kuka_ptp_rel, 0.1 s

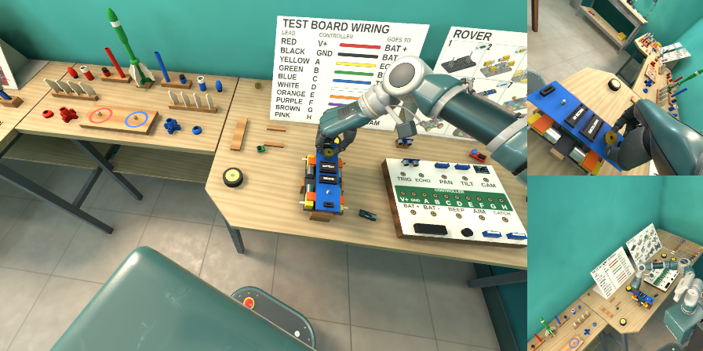R joints 85 23 -93 80 119 -68 -67, 512 57 879, 0 -1 -100, -44 90 -1, 10, tips 14 29 124, 15 63 125, 6 44 70, -9 40 62, -21 39 56. Torso joints 641. Base. Head 28 58. Camera 115 31 1347, 46 25 -85, 48 -88 0

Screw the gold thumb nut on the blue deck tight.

PTP_REL {A1 2.20, A2 1.78, A3 -3.42, A4 4.30, A5 -3.73, A6 7.26, A7 11.12}
GRIP(0.0)
SET_middle({middle_x 0.1, middle_y 0.1, middle_z -1.7})
SET_ring({ring_x 0.0, ring_y -0.1, ring_z -1.6})
SET_torso({t1 0.9})
